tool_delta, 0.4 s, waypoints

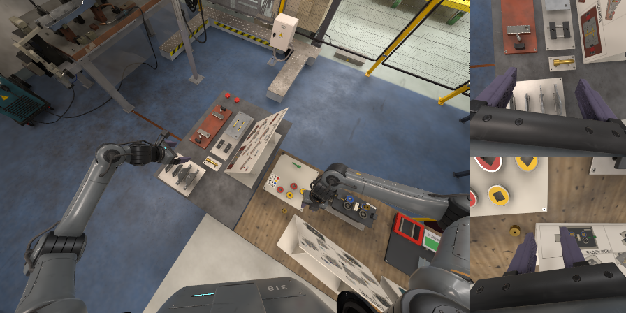R 364 811 51, 8 97 -24, 93 -16 -33, 39. L -256 682 290, 38 84 40, 69 3 -72, 94. Camera 931, 0 93 36, 100 0 0

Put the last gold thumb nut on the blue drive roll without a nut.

R479438528498494450500 L500500500
